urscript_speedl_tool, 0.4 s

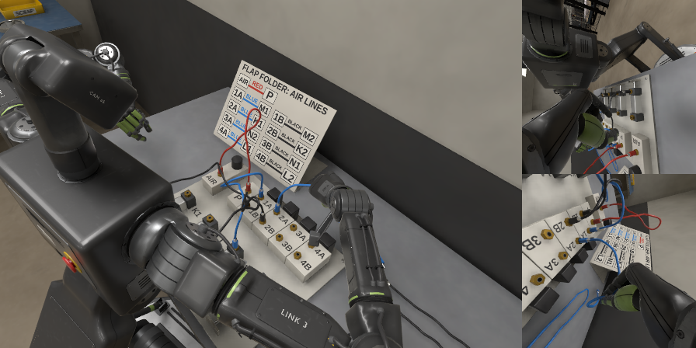R 223 667 569, 48 78 40, -64 0 77, 0, tips 14 39 126, 16 55 127, 7 45 63, -10 43 56, -22 42 51. L -300 615 753, 61 79 -8, 13 0 99, 13, tips 15 -27 124, 15 -67 125, 6 -44 74, -10 -41 66, -21 -39 60. Base. Camera 826, 4 71 70, 100 -6 0

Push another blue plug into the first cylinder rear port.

speedl(in_tool([0.063, -0.054, -0.052, 0.02, 0.30, 0.04]), a=5) # right
rq_move(255) # right
set_thumb([0.000, 0.000, 0.000]) # right
set_index([0.000, 0.000, 0.000]) # right
set_middle([0.000, 0.000, 0.000]) # right
set_ring([0.000, 0.000, 0.000]) # right
set_little([0.000, 0.000, 0.000]) # right
speedl(in_tool([0.000, -0.001, -0.001, 0.00, 0.00, 0.00]), a=5) # left
rq_move(221) # left
set_thumb([0.000, 0.000, 0.000]) # left
set_index([0.000, 0.000, 0.000]) # left
set_middle([0.000, 0.000, 0.000]) # left
set_ring([0.000, 0.000, 0.000]) # left
set_little([0.000, 0.000, 0.000]) # left
set_base([0.000, 0.000, 0.000])
